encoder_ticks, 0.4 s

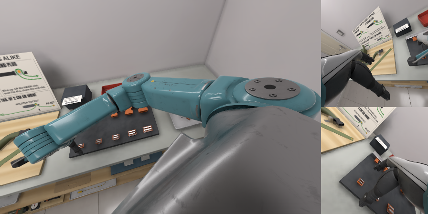R joints 75 2 -88 87 34 -103 109, 492 18 64, 0 0 -100, 88 -48 0, 96, tips 15 -12 123, 23 102 126, 7 106 125. L joints 52 36 -24 129 41 -115 44, 462 226 227, 0 0 -100, -100 0 0, 96, tips 15 12 123, 21 -106 124, 4 -106 125. Torso joints 330. Base. Head -49 52. Camera 110 -57 529, 41 -47 -78, -75 -66 0
2903,2067,1041,3034,2439,871,3290,96,15,-12,123,23,102,126,7,106,125,2636,2458,1775,3516,2512,738,2546,96,15,12,123,21,-106,124,4,-106,125,330,0,0,2048,1494,2634

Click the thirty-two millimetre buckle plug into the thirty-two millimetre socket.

2915,2193,1017,3205,2440,899,3258,71,16,8,124,23,93,125,7,91,125,2638,2458,1775,3517,2513,736,2546,96,15,12,123,21,-106,124,4,-106,125,329,0,0,2048,1494,2634
